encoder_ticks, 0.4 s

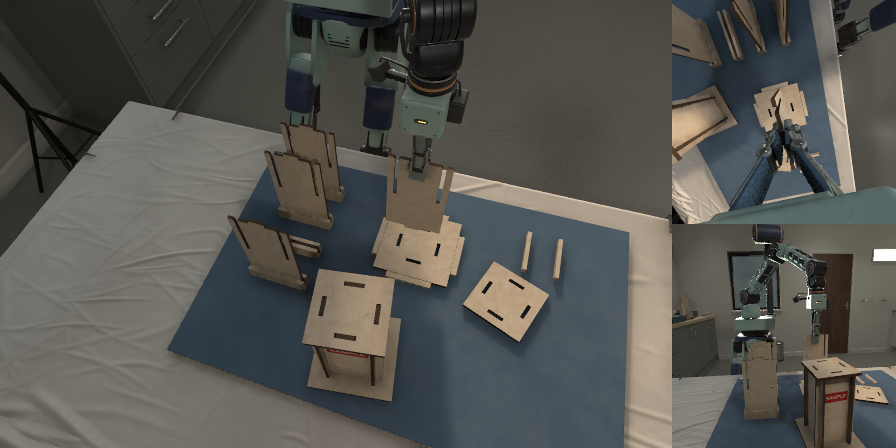R joints -47 47 -20 75 16 61 114, 521 345 245, 1 0 -100, -100 -2 -1, 5. Torso joints 387. Base. Camera 1000 425 838, -47 -25 -85, -35 93 -8
1511,2578,1820,2903,2233,2741,3344,5,387,0,0,2048

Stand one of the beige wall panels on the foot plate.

1479,2582,1826,2933,2237,2707,3370,0,387,0,0,2048
